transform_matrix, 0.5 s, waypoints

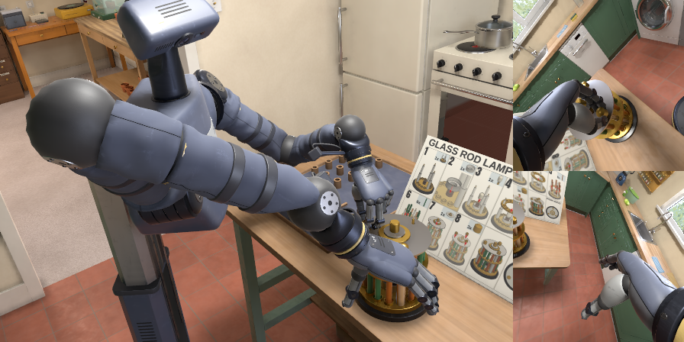R 413 -372 339, 0 0 -100, 100 0 0, 96, tips 15 -12 123, 21 106 124, 4 106 125, -13 107 122, -28 104 102. L 450 6 205, 0 -1 -100, -37 93 -1, 13, tips 15 -30 124, 24 -58 125, 6 -58 125, -10 -44 56, -22 -41 50. Base. Camera 287 -917 892, -8 87 -49, 99 3 -11
right matrix: -0.001 1.000 -0.001 0.413 1.000 0.001 0.001 -0.372 0.001 -0.001 -1.000 0.339; gripper: 0.096; thumb: 0.015 -0.012 0.123; index: 0.021 0.106 0.124; middle: 0.004 0.106 0.125; ring: -0.013 0.107 0.122; little: -0.028 0.104 0.102
left matrix: -0.931 -0.366 0.001 0.450 -0.366 0.931 -0.005 0.006 0.001 -0.005 -1.000 0.205; gripper: 0.013; thumb: 0.015 -0.030 0.124; index: 0.024 -0.058 0.125; middle: 0.006 -0.058 0.125; ring: -0.010 -0.044 0.056; little: -0.022 -0.041 0.050
base: 0.000 0.000 0.000

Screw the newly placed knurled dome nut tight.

right matrix: -0.001 1.000 0.000 0.413 1.000 0.001 0.001 -0.372 0.001 0.000 -1.000 0.340
left matrix: -0.932 -0.363 0.001 0.449 -0.363 0.932 -0.003 0.006 0.001 -0.003 -1.000 0.205; gripper: 0.028; thumb: 0.015 -0.023 0.124; index: 0.025 -0.071 0.125; middle: 0.006 -0.069 0.125; ring: -0.010 -0.043 0.058; little: -0.022 -0.041 0.053
